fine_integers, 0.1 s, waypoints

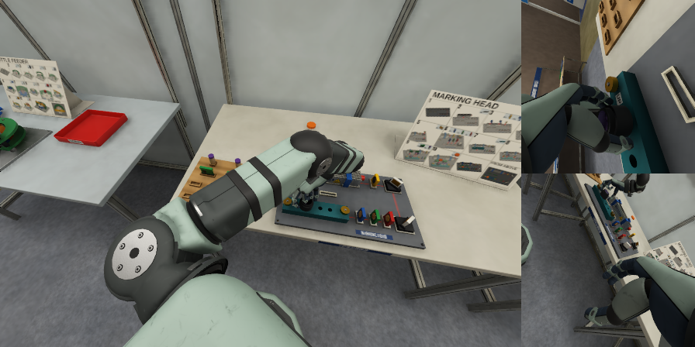R 322 -485 183, 0 0 -100, 57 82 0, 51, tips 12 8 104, 20 71 105, 5 71 105, -8 34 56. L 471 141 67, -20 -29 -94, 84 -54 -2, 57, tips 12 -3 104, 20 -72 105, 5 -74 105, -8 -35 50. Base. Head 40 52. Camera 112 46 651, 47 40 -78, 64 -76 0
32229,-48490,18267,9459,29931,26,5064,1233,760,10438,2014,7076,10534,503,7092,10527,-818,3385,5564,47057,14133,6713,25795,14195,-4800,5698,1209,-341,10443,1999,-7241,10544,471,-7357,10543,-821,-3502,5000,0,0,0,7003,9007

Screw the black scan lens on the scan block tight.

32219,-48524,18218,9466,29935,11,5046,1237,681,10450,2018,7094,10534,501,7110,10530,-816,3385,5573,46899,13942,6897,20931,22173,-1643,6105,1306,-211,10441,1969,-7568,10535,549,-7643,10522,-819,-3391,5558,-66,-24,2,6946,8999
